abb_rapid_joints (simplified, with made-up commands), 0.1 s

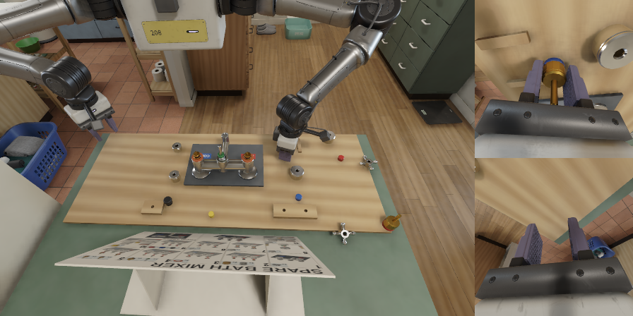R joints 92 47 -101 124 -94 82 -151, 417 -177 1019, 0 0 -100, 76 -65 0, 40. L joints 83 70 -114 118 72 -65 123, 390 366 886, 0 0 -100, 94 -34 0, 32. Torso joints 379. Base. Camera 889 252 1485, -62 -6 -78, -4 100 -5
T_ROB_R: MoveAbsJ [92.1,46.6,-100.7,124.4,-93.8,81.6,-151.5], v10, fine, tool0;
T_ROB_R: g_MoveTo 39.8;
T_ROB_L: MoveAbsJ [83.4,70.5,-114.4,118.4,72.1,-64.5,122.9], v10, fine, tool0;
T_ROB_L: g_MoveTo 31.8;
Set_torso [379.3];
Set_base [0.0,0.0,0.0];

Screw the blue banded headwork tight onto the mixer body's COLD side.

T_ROB_L: g_MoveTo 26.8;
